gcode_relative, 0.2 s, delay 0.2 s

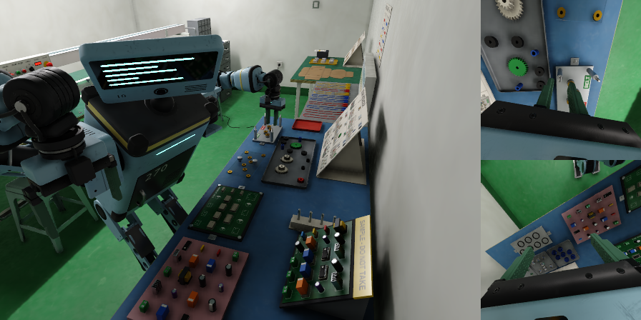R 378 -395 345, 0 0 -100, 0 100 0, 110. L 189 586 116, 0 0 -100, -100 -5 0, 28. Base. Camera 843 -562 682, -51 69 -51, 81 58 -2

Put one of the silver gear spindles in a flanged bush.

T2 G91 G1 X34.3 Y-31.9 Z-0.5 A0.1 B0.1 C-6.6 S27.5
